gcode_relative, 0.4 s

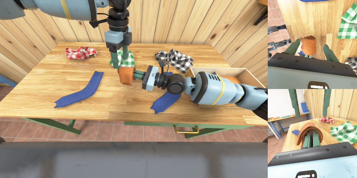R 517 15 932, 35 94 -3, 94 -34 7, 6. L 538 59 990, -11 4 -99, 93 -35 -12, 81. Base. Head 0 55. Camera 204 0 1243, 57 0 -82, 0 -100 0

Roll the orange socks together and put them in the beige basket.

T1 G91 G1 X0.4 Y-0.2 Z-0.4 A0.0 B0.0 C0.0 S5.9
T2 G91 G1 X-1.3 Y-11.7 Z-15.0 A4.1 B10.6 C0.4 S92.1
